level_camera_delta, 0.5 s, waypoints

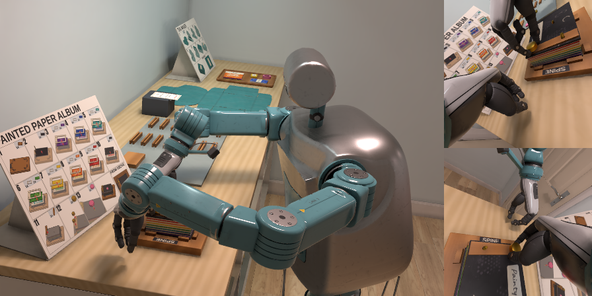R -102 630 1219, 0 100 0, -70 0 -72, 8, tips 15 31 125, 15 64 125, 7 44 64. L -155 669 1107, 0 100 0, 51 1 -86, 10, tips 15 -34 125, 21 -59 125, 4 -59 125. Base. Camera 717, 3 35 93, 100 -9 0

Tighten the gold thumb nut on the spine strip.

R500500500500500500507t493496500i506504500m500501502 L500500500500500500501t500501500i500500500m500500500
